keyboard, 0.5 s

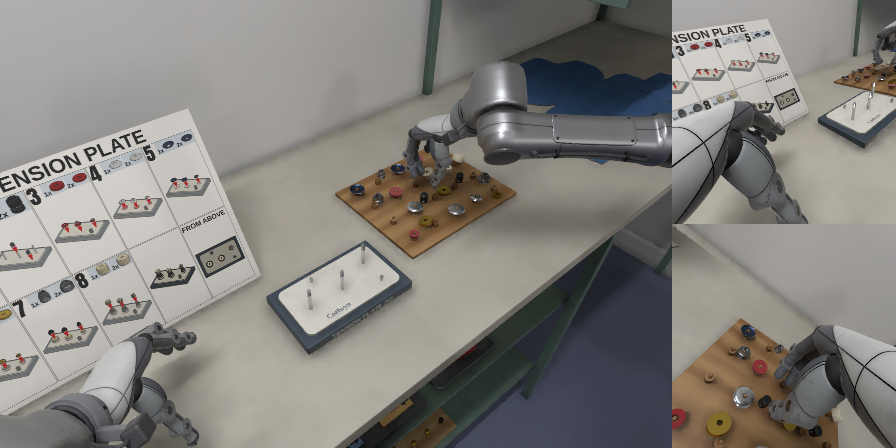R 151 527 698, 0 100 0, -58 0 82, 28, tips 15 28 135, 25 72 136, 6 72 135, -11 43 71. L -206 523 277, 38 89 26, 31 14 -94, 104, tips 9 10 133, 25 -112 135, 6 -113 135, -11 -113 131. Base. Camera 601, -3 68 73, 100 4 0

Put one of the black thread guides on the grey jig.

R> d2 f33
